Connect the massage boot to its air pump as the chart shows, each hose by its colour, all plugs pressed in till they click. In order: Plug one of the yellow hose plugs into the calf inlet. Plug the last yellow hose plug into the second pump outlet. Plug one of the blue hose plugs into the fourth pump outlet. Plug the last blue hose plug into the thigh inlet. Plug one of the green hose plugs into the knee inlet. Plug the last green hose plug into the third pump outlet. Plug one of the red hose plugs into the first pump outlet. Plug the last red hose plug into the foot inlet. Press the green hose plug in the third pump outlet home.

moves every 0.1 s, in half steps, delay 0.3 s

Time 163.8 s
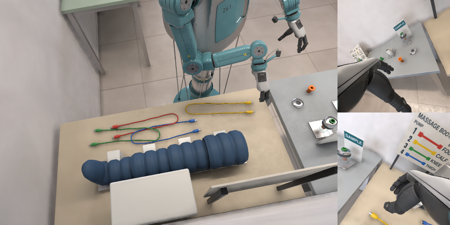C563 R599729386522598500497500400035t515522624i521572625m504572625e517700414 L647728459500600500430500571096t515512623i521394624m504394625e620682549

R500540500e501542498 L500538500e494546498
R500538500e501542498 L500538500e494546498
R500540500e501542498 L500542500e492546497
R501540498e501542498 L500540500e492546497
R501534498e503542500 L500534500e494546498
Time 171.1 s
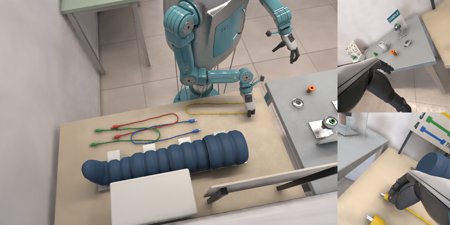C563 R597775387523597500498500400000t516544620i521555623m504560624e513724416 L647749459500600500430500571096t515512623i521394624m504394625e617707548

R504510501500498500500t499496503i501501502m500498501
Rt499498503i500499502m500497501
Rt499500502i500498501m500496501
Rt500504500i500494500m500495500
Rt500505500i500494500m500494500
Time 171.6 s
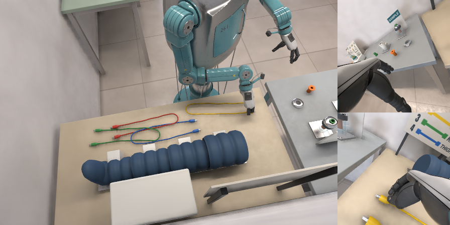C563 R596772387523597499496500400004t515539623i521557625m504558625e512724417 L647749459500600500430500571096t515512623i521394624m504394625e617707548

Ri500496500
Rt500495502i500507502m500494496
Rt500481503i501526503m501488483
Rt498463501i497543500m502487464
Rt501457498i497541498m502496457
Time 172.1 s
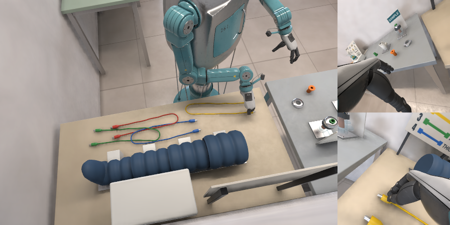C563 R596772387523597500496500400000t515541625i521552626m504552626e512724417 L647749459500600500430500571096t515512623i521394624m504394625e617707548

Rt501467496i495527496
Rt501478496i496518496m500504487
Ri497511496m500502496
Rm500502497
hold
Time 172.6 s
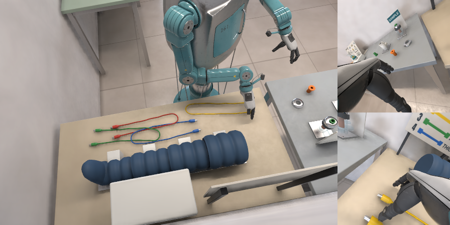C563 R596772387523597500496500400058t515496625i518596627m507541578e512724417 L647749459500600500430500571096t515512623i521394624m504394625e617707548

Rt500506501i499498500
Rt500512501i499492500
Rt500515500i500490500
Rt500513496
Rt500511490i500492491
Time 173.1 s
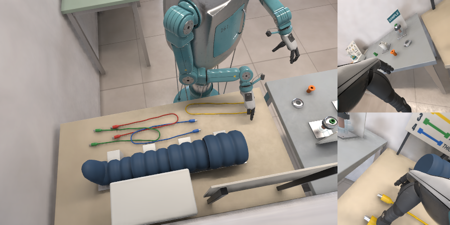C563 R596772387523597500496500400068t515489623i515600625m506544575e512724417 L647749459500600500430500571096t515512623i521394624m504394625e617707548

Rt501512484i501489484
Rt501509486i501489483
Rt501511491i501491489
Rt501511496i501490496
Rt500503499i501497499m500500499
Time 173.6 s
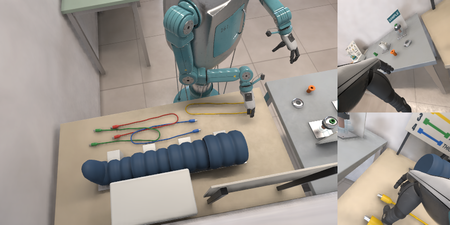C563 R596772387523597500497500400034t516513612i516580614m506544575e512724417 L647749459500600500430500571096t515512623i521394624m504394625e617707548

Rt500508498i501492497m500500497
Rt499500500i500497500m499500500
Rt500501500m500500501
Rt501500501
Rt501505499i501494499m500500499
